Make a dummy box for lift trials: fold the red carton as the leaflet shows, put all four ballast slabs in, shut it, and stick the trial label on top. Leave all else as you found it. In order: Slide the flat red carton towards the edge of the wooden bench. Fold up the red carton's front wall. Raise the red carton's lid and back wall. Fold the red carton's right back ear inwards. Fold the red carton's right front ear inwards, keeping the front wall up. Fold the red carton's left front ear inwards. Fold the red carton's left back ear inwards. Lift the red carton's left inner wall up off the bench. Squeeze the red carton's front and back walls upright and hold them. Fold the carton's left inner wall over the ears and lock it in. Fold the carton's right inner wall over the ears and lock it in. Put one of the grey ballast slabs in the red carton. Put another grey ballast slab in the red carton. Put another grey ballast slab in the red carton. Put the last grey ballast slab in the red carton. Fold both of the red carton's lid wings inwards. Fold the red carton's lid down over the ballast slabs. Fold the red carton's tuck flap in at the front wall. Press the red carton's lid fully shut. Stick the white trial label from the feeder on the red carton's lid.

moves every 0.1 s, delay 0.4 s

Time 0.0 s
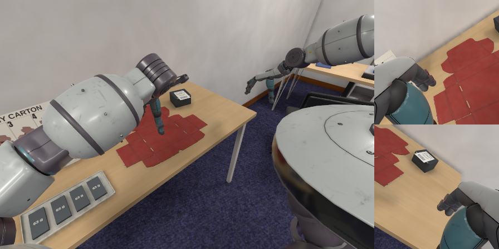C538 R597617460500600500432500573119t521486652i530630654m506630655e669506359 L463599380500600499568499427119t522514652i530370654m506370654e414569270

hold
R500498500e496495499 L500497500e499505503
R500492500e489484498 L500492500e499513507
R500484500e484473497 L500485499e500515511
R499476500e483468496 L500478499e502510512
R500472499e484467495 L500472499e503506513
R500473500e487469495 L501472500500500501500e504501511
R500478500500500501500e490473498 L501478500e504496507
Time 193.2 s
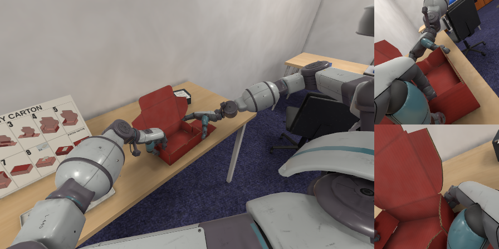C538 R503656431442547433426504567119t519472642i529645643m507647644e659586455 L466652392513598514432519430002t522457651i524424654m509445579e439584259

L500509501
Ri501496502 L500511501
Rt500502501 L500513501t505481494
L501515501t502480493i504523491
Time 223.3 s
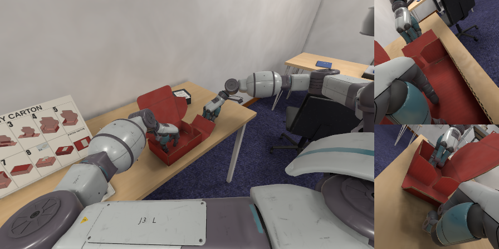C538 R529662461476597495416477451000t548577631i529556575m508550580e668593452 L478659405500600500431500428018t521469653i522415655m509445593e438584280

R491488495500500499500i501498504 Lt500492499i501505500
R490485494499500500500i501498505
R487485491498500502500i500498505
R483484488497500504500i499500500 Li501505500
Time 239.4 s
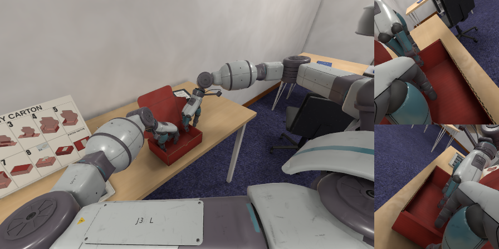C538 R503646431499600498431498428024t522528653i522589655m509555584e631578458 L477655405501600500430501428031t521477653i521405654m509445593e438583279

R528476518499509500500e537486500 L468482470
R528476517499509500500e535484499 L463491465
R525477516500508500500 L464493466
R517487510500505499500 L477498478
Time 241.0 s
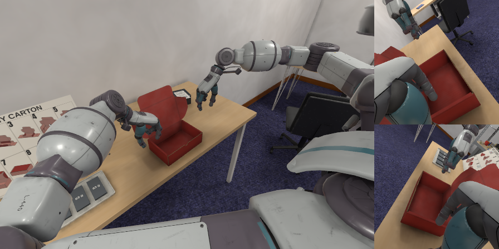C538 R523622443500600500417500444031t522523653i522593655m509554593e655564458 L459631388501600500428500430031t521478653i521406655m509446593e438573261

hold
Lt500503501i500496501
Lt500513502i500484502
Lt500522502i500477501
Lt500531498i500470497
Li500479496
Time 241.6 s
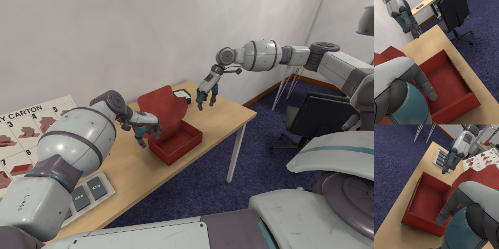C538 R523621442500600500417500444031t522523653i522593655m509554593e655564458 L459631388501600500428500430031t521478653i521406655m509446593e438573261

Lt500515497
hold
hold
hold
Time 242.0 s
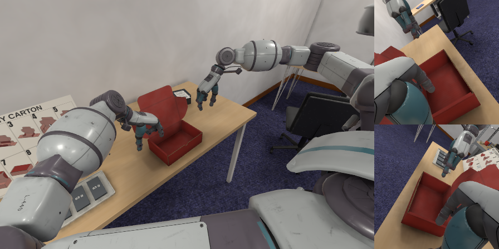C538 R523621442500600500417500444031t522523653i522593655m509554593e655564458 L459631388501600500428500430072t521504654i521378655m509446593e438573261

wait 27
L484503486t500494501i500509502e502498486
L467505472t500490501i500512502e504498475
L456509465t500488501i500514502e505500471
L456512467t500489500i500512500e504501479
L456514470500501500500t500489500i500511500e504502482
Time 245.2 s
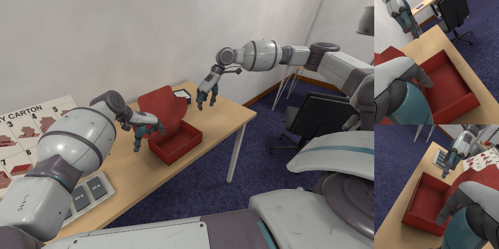C538 R523621442500600500417500444031t522523653i522593655m509554593e655564458 L459631388501600500428500430085t521514652i521371653m509446593e438573261

L456513472t500489500i500511498e503501487
L456514471499501500500t500490499i501510492e503500488
L456514471t500490494i501509489
L455514470t502489487i501505492
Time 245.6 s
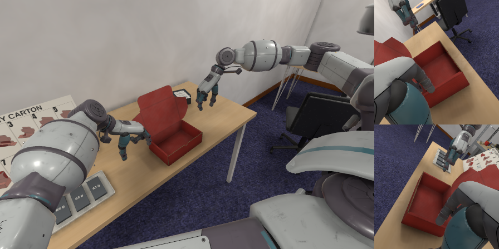C538 R523621442500600500417500444031t522523653i522593655m509554593e655564458 L444634376501600500428501430065t522501653i521386655m509446593e439573251

L455515470499501501500t501495492i501503493
L456514470t500499497
L459513473t500498496e500500500
R500500500 L474509483t499497496e499499502
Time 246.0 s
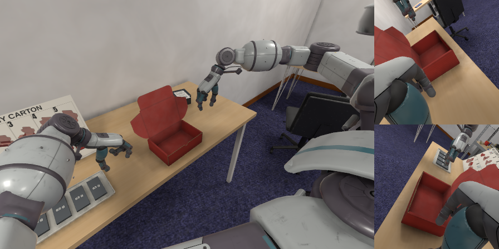C538 R523621442500600500417500444031t522523653i522593655m509554593e656564458 L425640365501600500427501431044t522488652i522401647m509446593e440573246

L490503494t501498496
hold
hold
L500500500
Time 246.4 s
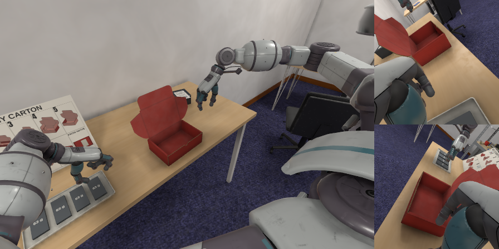C538 R523621442500600500417500444031t522523653i522593655m509554593e655564458 L409645354501600500427501432037t522482644i523404641m509446593e441575244

hold
L499500499
L499500499
hold
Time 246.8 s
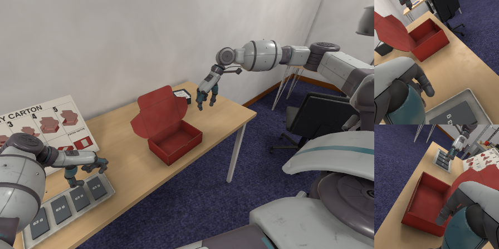C538 R523621442500600500417500444031t522523653i522593655m509554593e655564458 L405646351501600499427500432034t523480640i523404640m509446593e441575245

hold
hold
L500513499500501501500
L500525499499501502500
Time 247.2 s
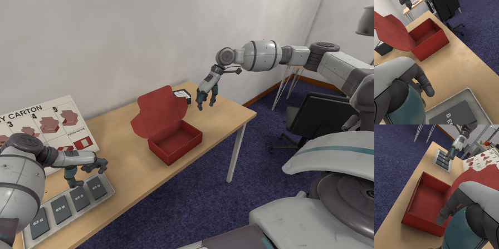C538 R523621442500600500417500444031t522523653i522593655m509554593e655564458 L404646351501600499427500432034t523480640i523404640m509446593e441575245

L500533498498501502500
L499531498498500502500
L500524499
L500515500
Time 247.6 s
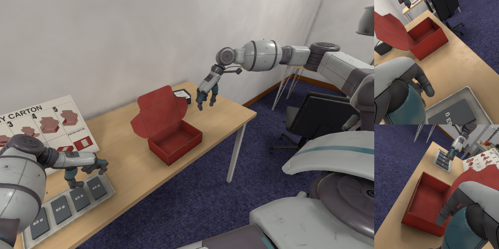C538 R523621442500600500417500444031t522523653i522593655m509554593e655564458 L404647351500600499426500432034t523480640i523404640m509446593e441575245

L500509500
L500509499
L500511500
L500512500
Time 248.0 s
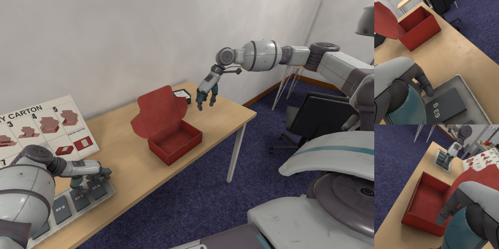C538 R523621442500600500417500444031t522523653i522593655m509554593e655564458 L404660350498600497426496433034t524480640i523404640m509446593e441579246

L499512499t500502501
hold
Lt500504502i500498502
Li499497502
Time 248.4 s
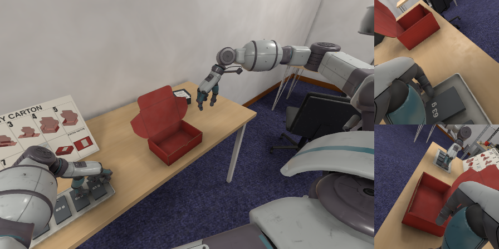C538 R524621442500600500417500444031t522523653i522593655m509554593e655564458 L404662350496600497426495433032t523478638i523405640m509446593e441580247

Lt501501499i500498500
Lt501495494i501502496
L500510500t501494494i501503496
L500509500i501504497
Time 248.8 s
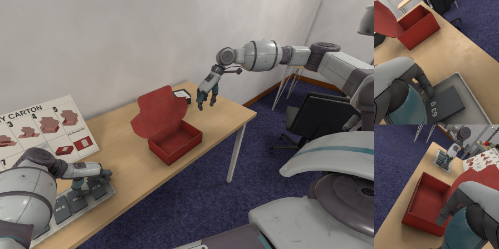C538 R524621442500600500417500444031t522523653i522593655m509554593e655564458 L404662350498600498426497433033t523480639i524406639m509446593e441580247

Lt500497499i500504500
Lt500503502i500500501
Lt500500502i500502500m500500499
Lt500499501m500500496
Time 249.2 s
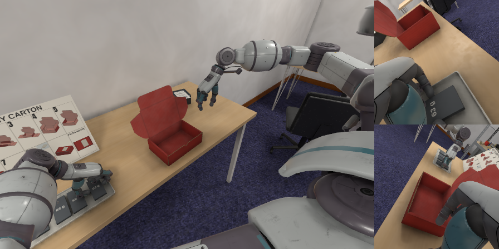C538 R523621442500600500417500444031t522523653i522593655m509554593e655564458 L404663350498600498426498433028t524476635i525409635m509446593e441581247

Lt500496499i500503500
L499503499m500500496
L499500499t500495497i500504500m500500497e499495501
L500496499m500500497
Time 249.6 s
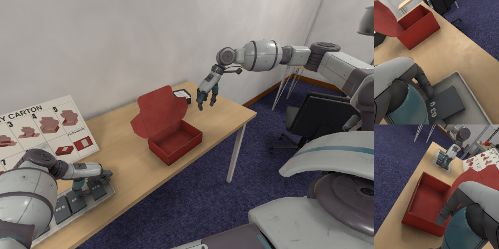C538 R524621442500600500417500444031t522523653i522593655m509554593e655564458 L404663350498600498426497433027t524476635i525411635m509445592e441581247

L500492500i501505499
L500493500
Lt501496499i501505499m500500498
L500499500i501506499m500500498
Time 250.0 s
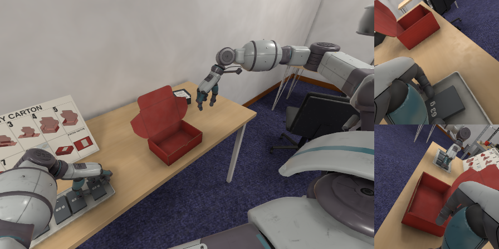C538 R523621442500600500417500444031t522523653i522593655m509554593e655564458 L404663350498600498426497433025t524474634i525411635m509445587e441580247

Lt501495498i501507498m500500497
Lt501494498i501507498m500500497
Lt500493498i501508498m500499497
hold
